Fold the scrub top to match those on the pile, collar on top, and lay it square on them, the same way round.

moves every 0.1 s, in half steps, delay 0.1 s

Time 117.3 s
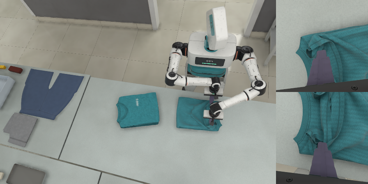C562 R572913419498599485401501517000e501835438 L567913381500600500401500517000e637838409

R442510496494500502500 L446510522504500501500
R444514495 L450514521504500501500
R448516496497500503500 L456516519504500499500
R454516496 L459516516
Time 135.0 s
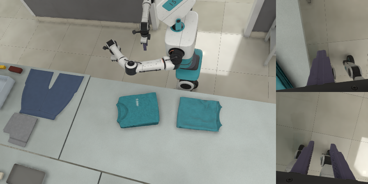C562 R451882546490599502519500598040e472812619 L396888514505600499520500598000e434814454

L499502498 B500500537
L501500497 B501500544
R501500497 B501500551
B500500557
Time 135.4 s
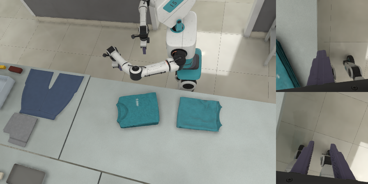C562 R449882535489599501507500600040e462812611 L398888496505600500508500600000e442814442

L499500498 B500500563
B500500569
B500500573
B500500576
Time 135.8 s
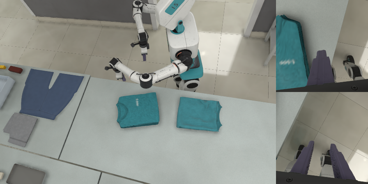C562 R448882517490599499487500599040e446812595 L406888469505600501487500599000e460814426

B500500578
B500500579
L502500499 B500500580
B500500580
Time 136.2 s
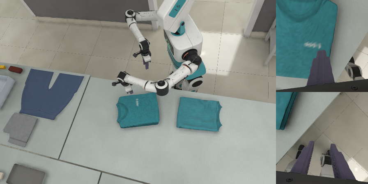C562 R452882496490599496463500593040e431812571 L423888439504600502464500593000e485814410

B500500578
B500500575
B500500572
B500500568
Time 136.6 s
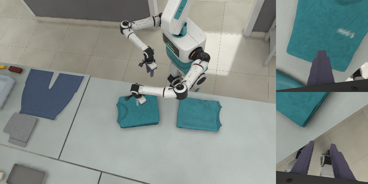C562 R462882474491599494440500580040e422812538 L449888412504600503440499580000e521814400

B500500563
L498500501 B500500557
B500500551
L499500503 B500500544
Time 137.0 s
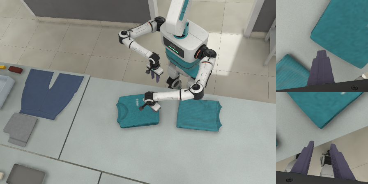C562 R470882463493599493428500569040e421812521 L468888399503600504428499570000e538814399

B500500536
B500500527
B500500519
R498500501 L498500501 B500500510
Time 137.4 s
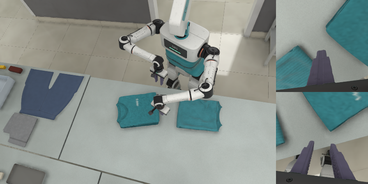C562 R477882457493599492421500562040e422812508 L481888393503600504421499562000e552814400

hold
L498500501
hold
hold
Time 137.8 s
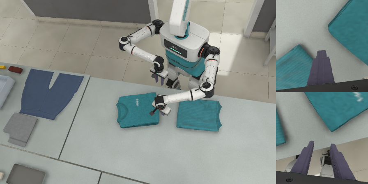C562 R477882456493599492421500561040e422812506 L482888392503600504421500561000e554814400

hold
R510504492499496498510 L508502497497496499540
R522508482501492496500 L514504498497492499540
R528510476501490496500 L520504496496490499540
R532512475499488496500 L523506494495490497540
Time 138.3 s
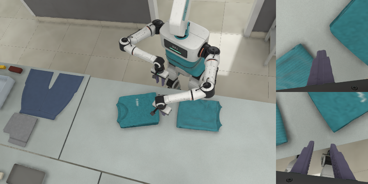C562 R480883454495600492419501558040e423813504 L483889392503600503419501559001e555814400

R534516474498486494500 L524510496494488496527
R535518472499486492500 L525512494494486496500
R539522470499486492500 L527514493492486496500
R542524469499484492500 L529516493492486496500
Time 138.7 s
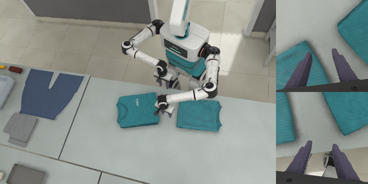C562 R487886448501600491413505550050e427816499 L489891391506600499414505551050e559813399

R543526471499482492500 L530520494492484496500
R542530474499482492500 L528522495492484496500
R542532475499482492500 L527524493492484496500
R544532479499482492500 L528526495494484496500
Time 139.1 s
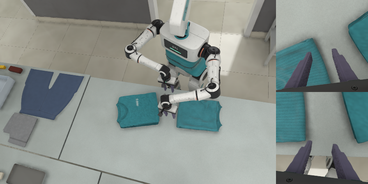C562 R496892442508599492408510538050e432822493 L495895389509599494409510540050e563814399

R542534482497486492500 L528528495494484496500
R541536482496490493500 L526530496496486493500
R537538484496492493500 L525532498497490492500
R533538485496492493500 L522534497498492494500
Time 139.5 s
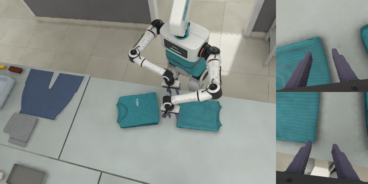C562 R506900437514599492405516528050e437828489 L501901388513599491405515528050e565816398

R532538487497492492500 L522536497498492494500
R530538488498492494500 L518536498498492494500
R526536489496494495500 L515534499500492494500
R522534491496496495500 L514532498498494494500
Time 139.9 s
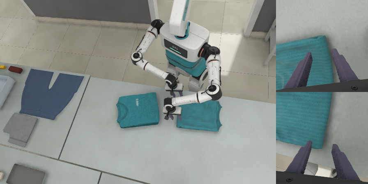C562 R513909434519598492404521521050e441835486 L506909388519598490404520522050e564819398

R519530494497494497500 L512528498499494496500
R515524495 L510524499499496498500
R509514497499498498500 L506514500499498498500
hold
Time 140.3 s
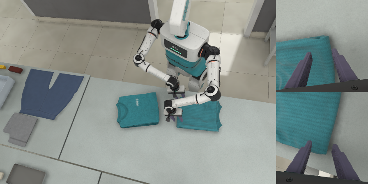C562 R517915433522597491404523517050e444839485 L509915387522597491404524517050e563822397

hold
hold
R500506500501500502503 L500506500501500502503
R498512501503500503500 L497512499503500503500
